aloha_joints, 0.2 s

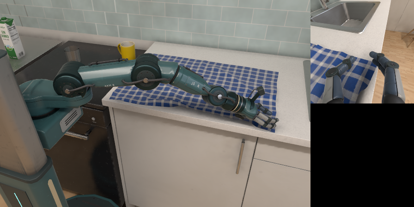R joints 74 -3 75 46 -30 -5 120, 318 -748 96, 33 -83 -45, -93 -36 -2, 34, tips 0 -23 122, 10 22 123, -10 29 124. Torso joints 693. Camera -503 -665 699, 75 31 -58, 36 -93 -4
[1.296, -0.054, 1.310, 0.808, -0.525, -0.095, 2.092, 0.32, 0.000, -0.023, 0.122, 0.010, 0.022, 0.123, -0.010, 0.029, 0.124, 0.693]

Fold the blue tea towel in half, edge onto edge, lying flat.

[1.201, 0.049, 1.292, 0.820, -0.554, -0.065, 1.963, 0.29, 0.000, -0.023, 0.123, 0.010, 0.023, 0.123, -0.010, 0.022, 0.124, 0.693]
